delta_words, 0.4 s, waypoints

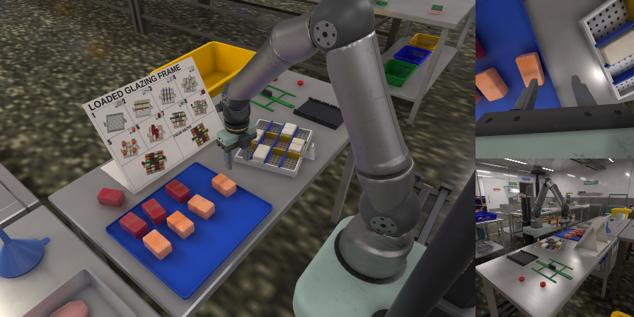R -8 654 752, 0 100 0, 78 0 62, 55. Base. Camera 749, -1 65 76, 100 1 0

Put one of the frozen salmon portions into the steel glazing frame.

R left 40 down 27 near 31 ccw 6
